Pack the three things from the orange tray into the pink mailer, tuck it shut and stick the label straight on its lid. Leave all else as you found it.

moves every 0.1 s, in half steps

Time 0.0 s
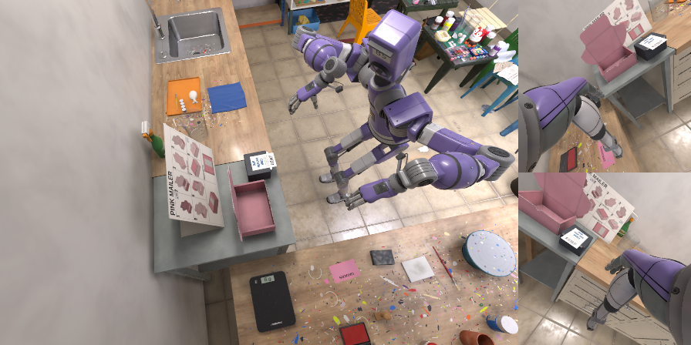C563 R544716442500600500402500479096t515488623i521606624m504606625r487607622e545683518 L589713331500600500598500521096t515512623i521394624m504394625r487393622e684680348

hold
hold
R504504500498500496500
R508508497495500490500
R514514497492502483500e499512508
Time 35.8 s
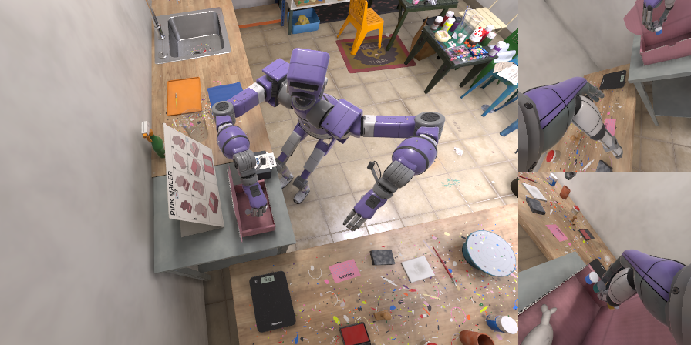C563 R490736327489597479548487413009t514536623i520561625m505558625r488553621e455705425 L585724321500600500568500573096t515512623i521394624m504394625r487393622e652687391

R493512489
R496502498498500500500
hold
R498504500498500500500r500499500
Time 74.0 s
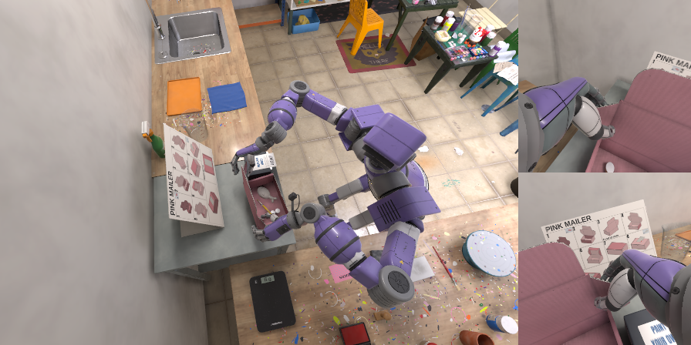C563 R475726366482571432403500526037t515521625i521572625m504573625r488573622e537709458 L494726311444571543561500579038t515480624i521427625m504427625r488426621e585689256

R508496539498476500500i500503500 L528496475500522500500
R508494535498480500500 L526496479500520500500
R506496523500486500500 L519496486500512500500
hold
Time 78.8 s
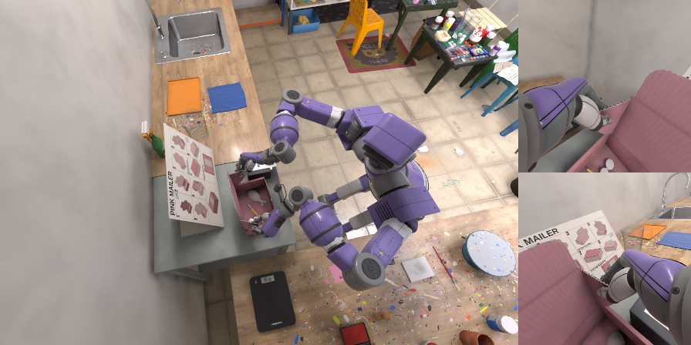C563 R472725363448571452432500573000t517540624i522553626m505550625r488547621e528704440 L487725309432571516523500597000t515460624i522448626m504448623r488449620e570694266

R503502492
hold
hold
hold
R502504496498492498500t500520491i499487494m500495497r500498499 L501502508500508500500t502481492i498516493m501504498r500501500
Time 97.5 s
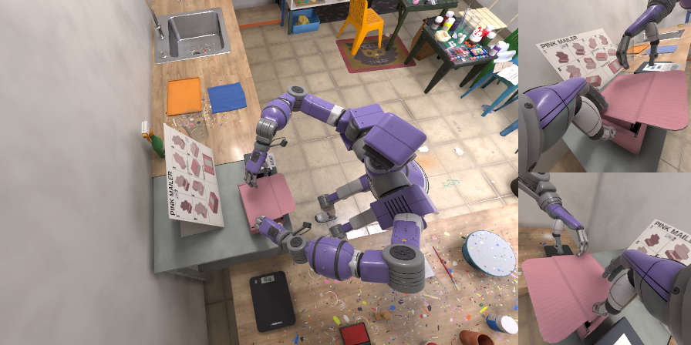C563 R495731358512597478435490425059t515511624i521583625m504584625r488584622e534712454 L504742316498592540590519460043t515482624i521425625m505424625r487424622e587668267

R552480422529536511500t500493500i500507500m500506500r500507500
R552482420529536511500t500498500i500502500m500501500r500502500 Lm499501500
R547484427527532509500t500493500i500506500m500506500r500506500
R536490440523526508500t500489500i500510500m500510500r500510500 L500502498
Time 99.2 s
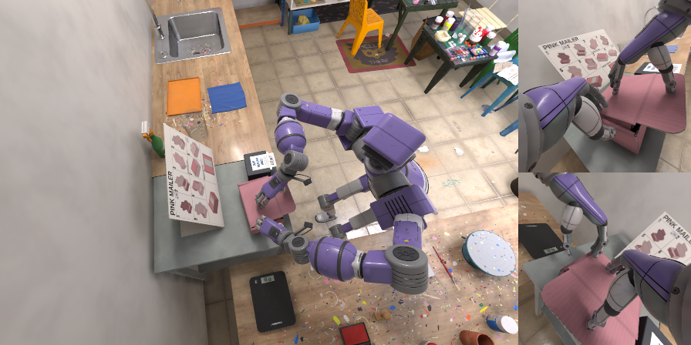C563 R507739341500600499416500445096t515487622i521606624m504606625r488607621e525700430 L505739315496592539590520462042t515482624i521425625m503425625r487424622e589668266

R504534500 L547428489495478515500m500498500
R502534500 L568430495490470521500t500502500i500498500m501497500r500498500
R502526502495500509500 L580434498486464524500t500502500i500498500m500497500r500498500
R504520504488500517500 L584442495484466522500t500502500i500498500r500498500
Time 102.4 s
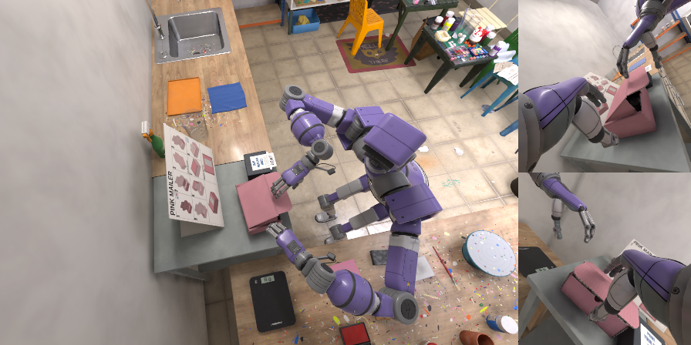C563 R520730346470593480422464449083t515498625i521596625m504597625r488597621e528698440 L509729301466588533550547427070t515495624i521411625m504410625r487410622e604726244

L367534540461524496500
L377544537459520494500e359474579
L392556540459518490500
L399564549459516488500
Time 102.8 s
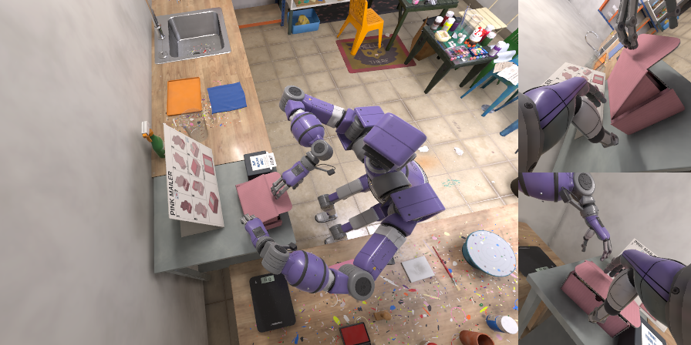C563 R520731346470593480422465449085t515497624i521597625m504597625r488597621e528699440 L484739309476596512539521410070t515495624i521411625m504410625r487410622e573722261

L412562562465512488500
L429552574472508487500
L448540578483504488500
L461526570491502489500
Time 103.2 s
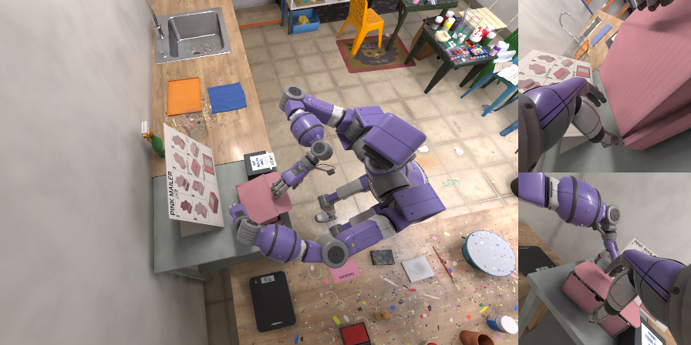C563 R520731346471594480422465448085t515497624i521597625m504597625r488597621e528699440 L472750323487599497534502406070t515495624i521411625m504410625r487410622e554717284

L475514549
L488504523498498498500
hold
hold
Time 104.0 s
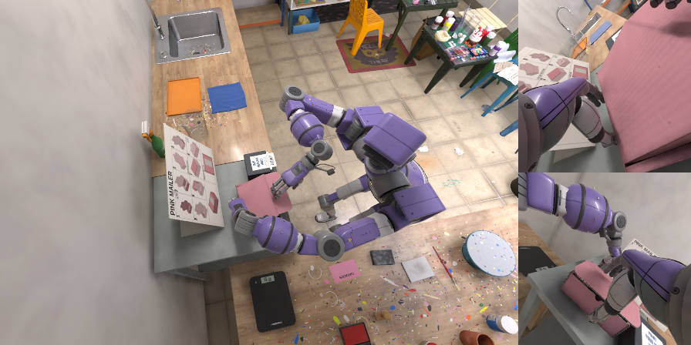C563 R520731346471594480422465448085t515497624i521597625m504597625r488597621e528699440 L472751329489599496536501407070t515495624i521411625m504410625r487410622e552717289

R488518497502498496500 L508500501
R482524498504498496500e500506504 L500500502500500500500
R482524498506498495500 Le502492498
R483524496503498494500
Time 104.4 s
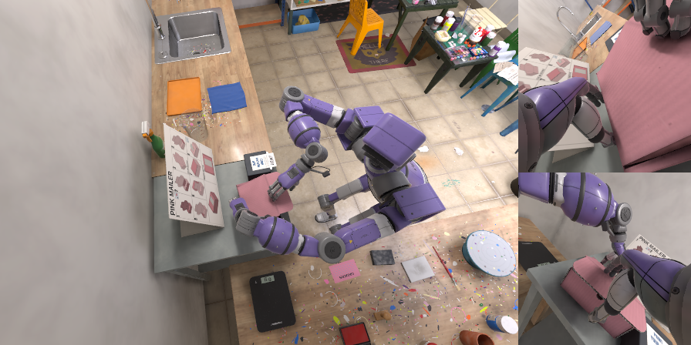C563 R517736345474595482422469446085t515497624i521597625m504597625r488597621e528701441 L473751329489599496536501407070t515495624i521411625m504410625r487410622e553717288

R483522494503500494500
R479520492
R475510493500500500500
R475504495493500511500
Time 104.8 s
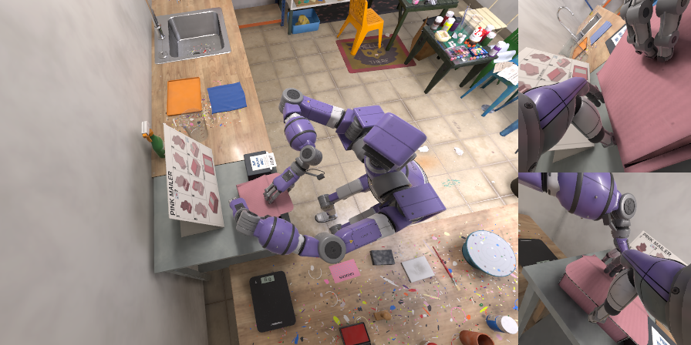C563 R512739344476595483421470446086t515497624i521597625m504597625r488597621e528703440 L473751329489599496536501407070t515495624i521411625m504410625r487410622e553717288

R478500498486500522500
R480498498482500524500
R477498496486500520500t499503501 Lt501501500
R473500493491500513500t498505501
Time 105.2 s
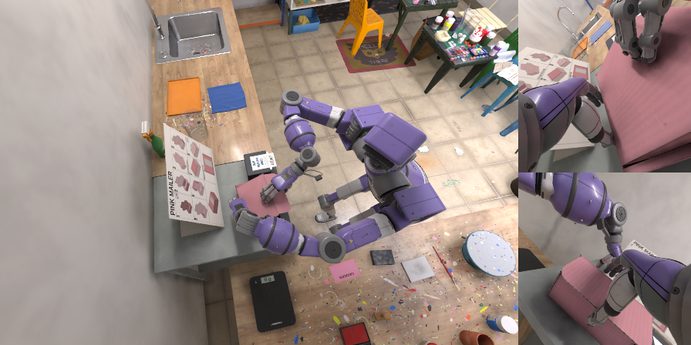C563 R508738343463589474427454450090t516492623i521597625m504597625r488597621e528708442 L472751329489599496537501407070t514496624i520411625m504410625r487410622e553717288

R471500491
R469500489500500500500t498508501 Lt502500500
R468502487504500496500t497508502
R468504487507500491500t497509502e495486488 Li502500501
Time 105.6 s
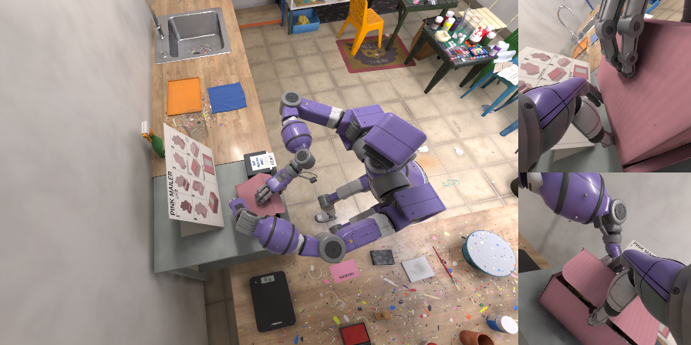C563 R502738341463589474426455449091t515493624i521600625m504597625r488597621e528709441 L472751329489599496537501407070t514495624i520411625m504410625r487410622e553717288

R469504489509500487500t498509502e496478484 Lt503501500
R469504491510500483500t499510501i500495501e496478482
R473504491510500483500t499510502e494486483 Li503501500
R483506494509500487500i501493502m500498501
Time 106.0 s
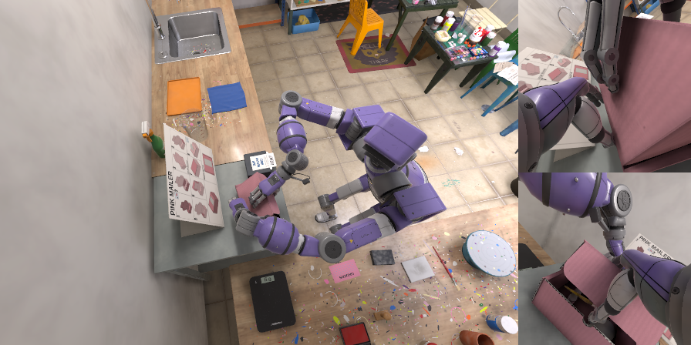C563 R497739339472594480422466447088t515497625i521601624m504599625r488597621e527705438 L472750329488599496537501407071t515496624i521411626m504410625r487410622e553716288

Lt500496500i501499500m500501500
Rt499507501i501491502m500497501 Lt500491500i500502500m500503500
Rt500503500i500493501m500498500r500496500 Lt500491500
Rt500507501i500491502m500497500r500495500 Lt500497500m500501500
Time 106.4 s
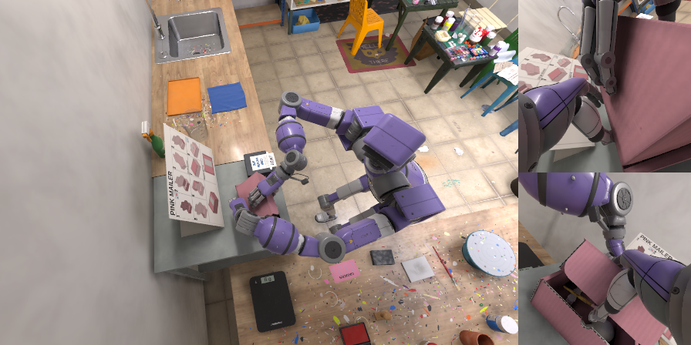C563 R497738339472594481422466447087t515498625i521600625m504598625r488595621e527704438 L472750329489599496537501407062t515489624i520412626m504413625r487410622e553717288

R498508498507498491500t500513501i500488502m500495500 Lt501501500i501502500m500499500
R498510496510498485500t500511501i500489502m500496500 L502502500t501503500i501501500
R495514494512498483500t500508501i500491502 Lt501503500
R495520494514498480500t499502501i500492502m500498501 Lt501503500i501500500
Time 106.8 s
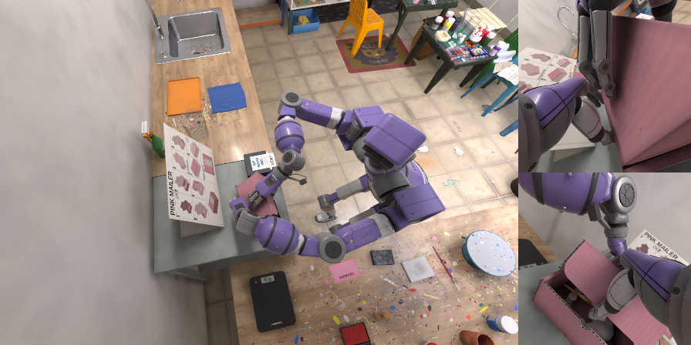C563 R496739339479596485421474445084t516500625i521601625m504598625r488593621e526703436 L472750329488599496537501407064t514491624i520412625m504412625r487410622e553717288

R497520494514498480500t498500500i500493501 Lt501503500m500499500
R500520496514500478500t498501500i501493502m501498501 Li501500500
R502522498516500478500t498508501i501490502m501496501 Lt501502500
R504522498514498480500t498512501i501489502 Lt501502500
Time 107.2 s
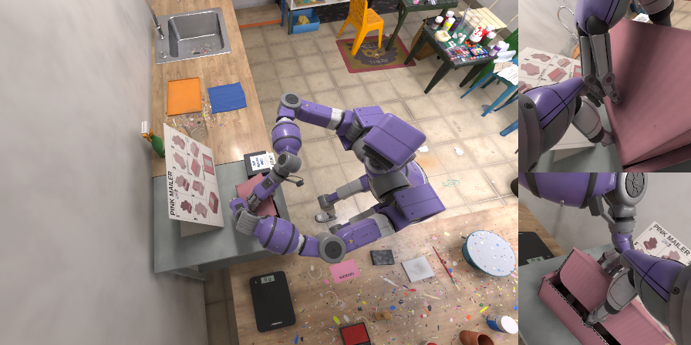C563 R496741338489599492418486444086t515497625i521598625m504597625r488593621e525702432 L472750329488599496537501407066t514493624i520412625m504411625r487410622e553717288

R502516500511498487500t498508501i501494501m500498500r500499501 Li501500500
R502510500
hold
Rt500507500i500494501m500497500
hold
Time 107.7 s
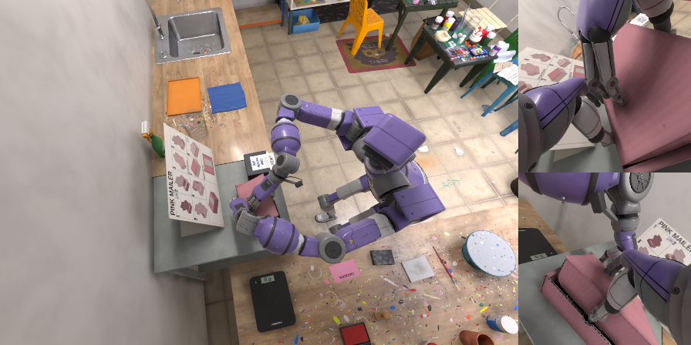C563 R496741338491599494418489443084t515499625i521598625m504598625r488592622e525701431 L472750329488599496537501407067t514493624i520412625m504411625r487410622e553717287

R508510501505500491500t500503501i500496502m500499501r500503500
R516510502507500489500t499499501i500499501m500500501r500505500
R518512500509498487500t499491499i500503500m500506500r500510500e499490488
R516510498509498489500t499491498i501505499m500507500r500509500
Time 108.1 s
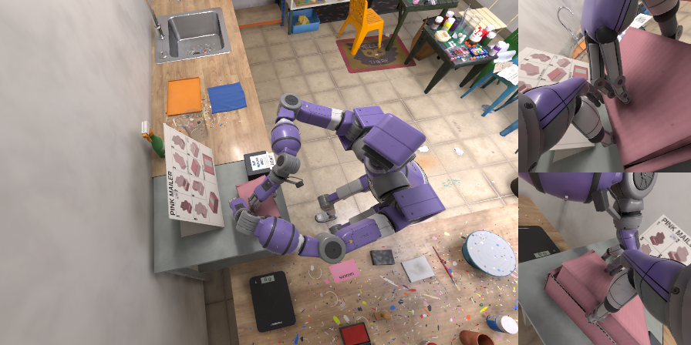C563 R499742339496600497418494443091t515495625i520600625m503601625r488598622e525701430 L473751329489599496536501407068t515494624i520412625m504411625r487410622e553717287

R512508499t500491497i501506499m501507500r500508499 Lt500501500
Rt500496499i501506498m501505500r500505499 Lt500502500i500499500
Rt500499500
R502504500502500496500i501502499 Lt500501500i501499500
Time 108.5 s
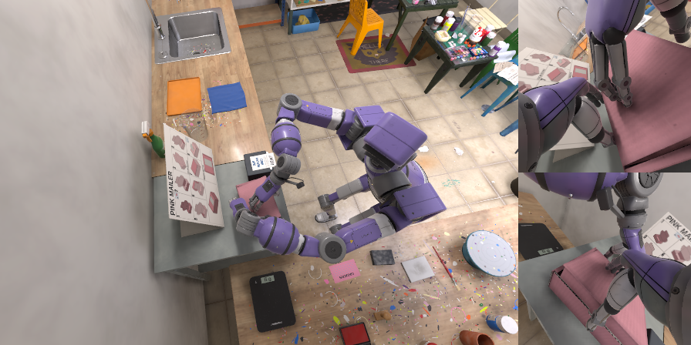C563 R500742339498600498418497443096t515487623i521608623m504609625r488606621e525700429 L473751329489599496536501407069t515495624i520411625m504411625r487410622e553717287

Rm501499501
Ri500498501m501498501 Li501499500
R502500498t500501500i500497501m501497501
R502484498502498496500m501496501
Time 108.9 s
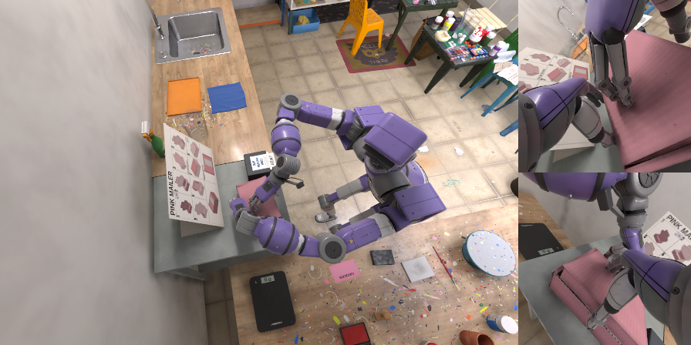C563 R500742339499600499418498443096t515488623i521606624m504609625r488606621e525700429 L473751329489599496536501407070t515495624i521411625m504411625r487410622e553717287

R504466502t500507502i500492502m501494501r500496500
R521454512t500510501i500490501m500490500r500491500
R542458520t500512501i500489501m499489500r500487500
R549480523t500510500i500494500m499489500r500488500
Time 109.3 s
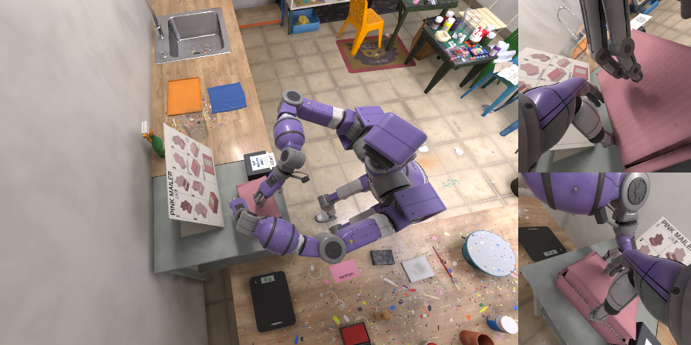C563 R506734341500600499418499442081t515500625i521594625m504596626r488595621e526696431 L473751329489599496536501407070t515496624i521410625m504411625r487410622e553717287

R540506520502500500500t500504500i500494500m500496500r500494500
R525528511t500503500m500496500r500497500e503502510
R515536505t500504500i500498500m500499499 L498498498
R510534501t500511500i500495501m500497500 L495484490
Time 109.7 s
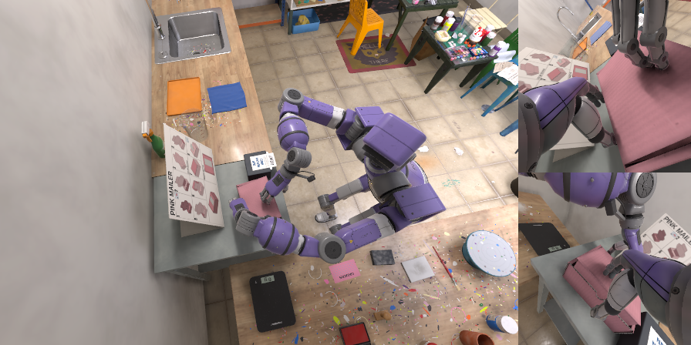C563 R511739343500600500418500443071t515506625i521590625m504592625r488590621e527696433 L472750328489599496536501407070t515496624i521410625m504411625r487410622e553717287

R508532501t499500500i500499500m500499500 L494466481t500499500i500501500r500501500
R508534501t500497500m500497500 L502448466
R506532503 L513436452502498500500t500497500i500503500m500503500r500502500
R504520502 L521446431504490500500t500495500i500505500m500505500r500505500
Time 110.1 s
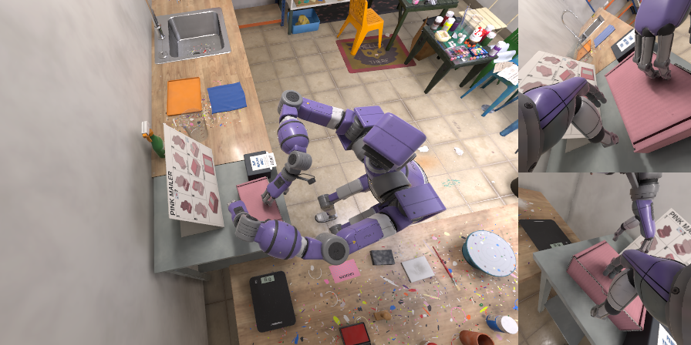C563 R512745344500600500418499442070t515505625i521589625m504591625r488590621e526700434 L474739321488599497537502407066t515494624i521412625m504413625r487411622e554712286

R502506500m500497500 L525468415506484499500t500492500i500507500m500507500r500507500
R500486500 L526484403510482499500t500495500i500506500r500510500
R498466500500500500500t500502500i500497500m501496501r500497500 L526488401510482499500t500494500i500507500m500507500r500506500e540506438
R488458503493504511500t500503500m500499500r500496500 L526488401510482499500t500490500i500510500m500511500r500509500e544498441
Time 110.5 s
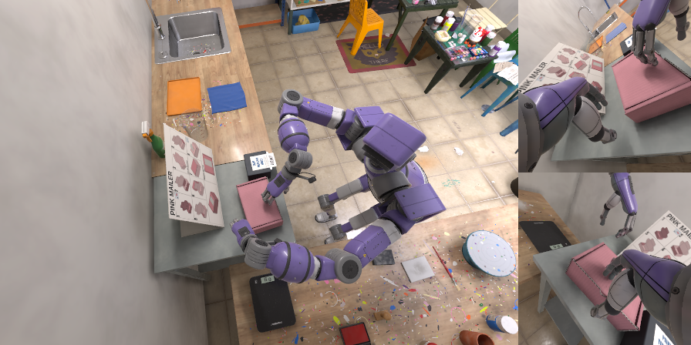C563 R512741344499600499418498443067t515506625i521587625m504588625r488588621e526699434 L479735301489599502549507413050t515486624i521421625m504421625r487421622e561713273

R477464508488508521500t500513500i500492500m500498500r500494500 L524486407510482499500t500496500i500502500m500501500r500504500
R461478512479512534500t500503500i500495500m500495500 L523486409510482499500t501485498i499508499m500504499r500506500
R451490513475516545500t500504500i500493500m500492500r500493500 L521488413510482499500t500499500i500504500m500505500
R445496514471518551500t500506500i500490500m500488500r500489500e505532530 L521490411510480499500t500495500i500510500m500511500r500508500
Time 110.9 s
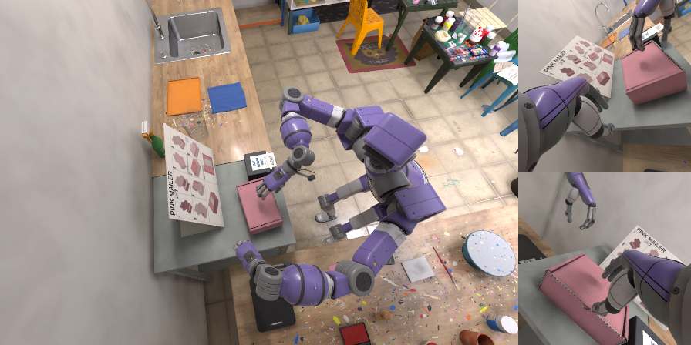C563 R502737346472595486417468453053t515513625i521579625m504581625r488581621e528700439 L484733282488599508560513421033t515476624i521429625m504428625r487428622e569712263

R443496514471516551500t500510500i500488500m500488500r500488500 L522490407510480499500i500504500m500504500r500505500
R453496513477514545500t500510500i500490500m500488500r500489500 L523490413508482499500i500505500m500505500r500506500
R465498514481512534500t500508500i500495500m500495500r500495500 L520490425506486499500t500497500i500505500m500505500r500506500
R481498508488506519500t500504500i500498500m500496500r500497500 L512494457504492500500t500497500r500506500
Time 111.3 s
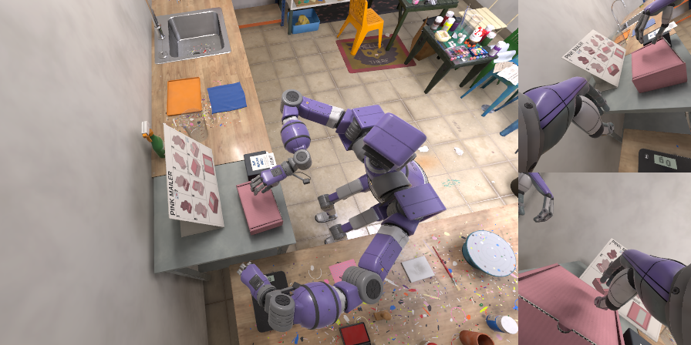C563 R492735348445580476427440468030t515524625i521568625m504569625r488569621e528708443 L488731266487598512569517430023t515474624i521436625m504436625r487437622e575712258

Rt500502499i500498500m500499500 Lt500496500i500505500m500505500r500506500
Rt500508498i500495499m500496499 L500500500t500496500i500505500m500505500r500506500
Rt500501500i500499500m500499500 Lt500496500i500505500m500505500r500506500
Ri500502500 Lt500496500i500505500m500505500r500506500
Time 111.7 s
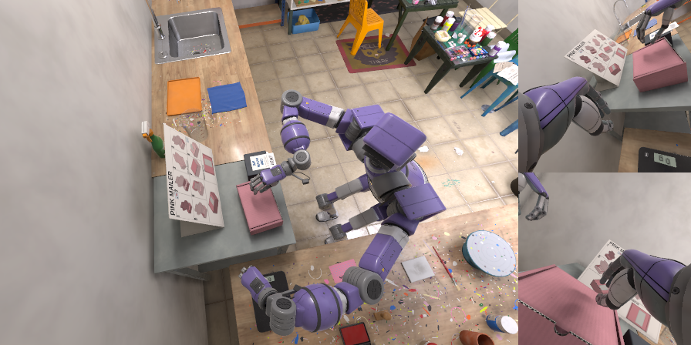C563 R492735348444579475428438469023t515528624i521565625m504566625r488568621e529709444 L488730265487598512569518430012t516469624i521442625m504442625r487444622e575712258

Lt500496500i500505500m500505500r500506500
Rm500501500 Lt499496500i500506500m500505500
Lt499496500i500505500m500505500
Lt500496500m500504500 B499500499
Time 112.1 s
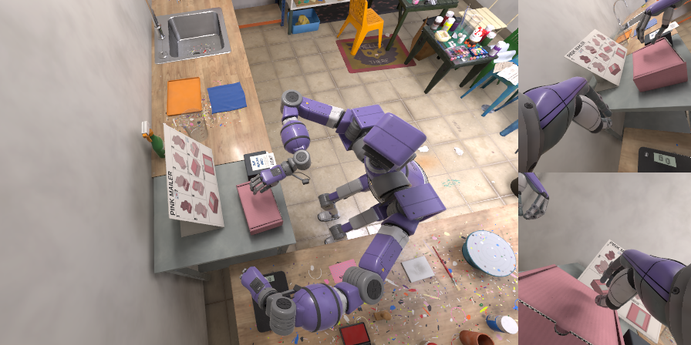C563 R492735348444579475428439469026t515526624i521568625m504567625r488568621e529709444 L488730265487598512569518430001t515464624i521448626m504448626r487449622e575712258

Lt500495500 B493497492
Lt500495500 B480490480
Lt500495500 B465483465
Lt501495498i500504498m500501499 B454479454
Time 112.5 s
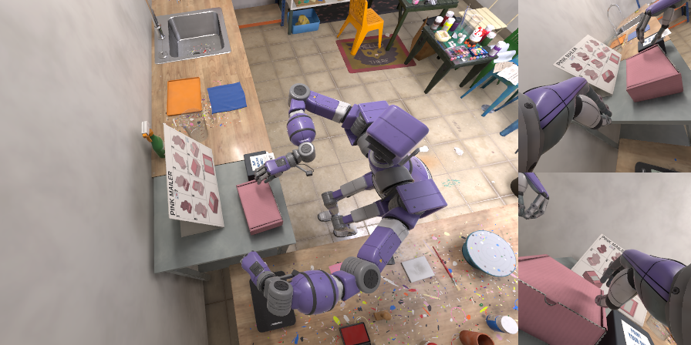C563 R498735364443579479426439474026t515526624i521568625m504567625r488568621e539709454 L489731282489598514564518426000t515460625i521449626m504450626r487449622e575712266

Lt502486494i499509496m501504497 B450478450
Lt503474488i498516493m501507496 B453479452
Lt505468483i498520490m501509495 B461482460
Lt505470484i497520490 B475488475
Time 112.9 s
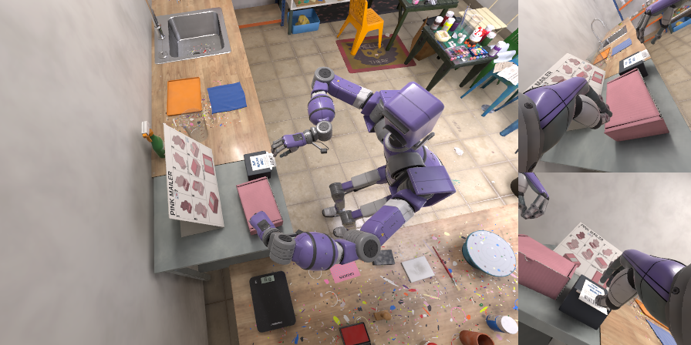C563 R516735395440579486423438483026t515526624i521568625m504567625r488568621e568709479 L496730314490598514554517418000t514454622i522450625m505451624r487449622e578712288

B491495490
hold
hold
hold
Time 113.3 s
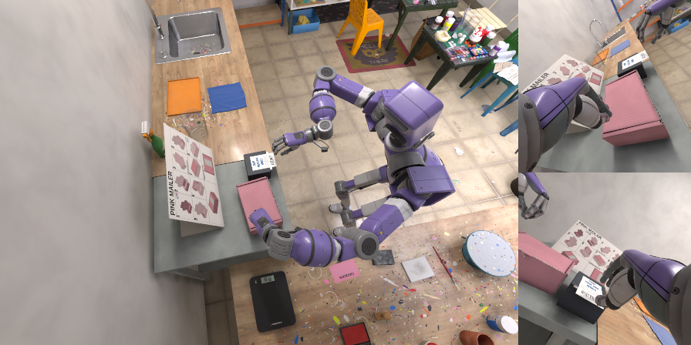C563 R515735395440579487423439484027t515526624i521568625m504567625r488568621e571709482 L495731315491598515554518418000t514454622i522450625m505451624r487449622e579712291

hold
hold
hold
R489518495
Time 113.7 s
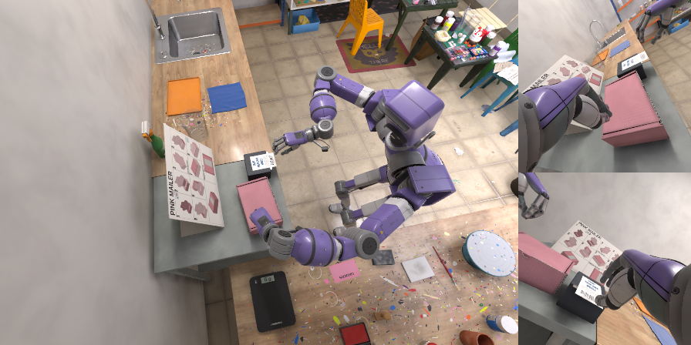C563 R516735395440579487423438484027t515526624i521568625m504567625r488568621e571709482 L495731315490598515554518417000t514454622i522450625m505451624r487449622e579712291

R481534492
R479542492
R483540494
R485534495
